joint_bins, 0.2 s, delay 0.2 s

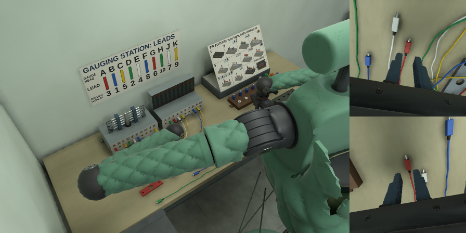R joints 61 44 -93 116 -119 79 -32, 596 -124 73, 0 0 -100, -96 -29 0, 22. L joints 23 80 -62 130 -125 68 -20, 440 422 72, 0 0 -100, 96 28 0, 22. Torso joints 931. Base. Camera -453 634 1332, 68 -17 -72, -29 -96 -5

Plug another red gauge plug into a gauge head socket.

124 126 126 122 124 123 127 51 125 123 126 122 123 125 128 51 128 128 128 128
